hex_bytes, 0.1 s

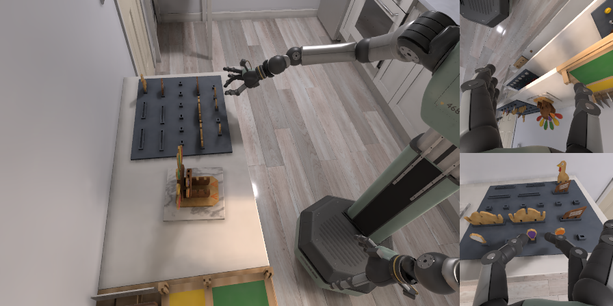R 24 829 948, -86 50 -9, -11 -2 99, 27, tips 0 -23 145, 23 103 129, 0 21 147, -23 103 129. L 357 770 193, -31 91 30, -69 0 -72, 126, tips 0 76 145, 23 -74 147, 0 -74 147, -23 -74 147. Base. Camera 954, 3 81 58, 100 -4 0

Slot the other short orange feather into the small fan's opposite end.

7AF8B985180A811817C9B800800800800800800800800800800800800800800800800800800000800800800800800800800800800800800800800800800
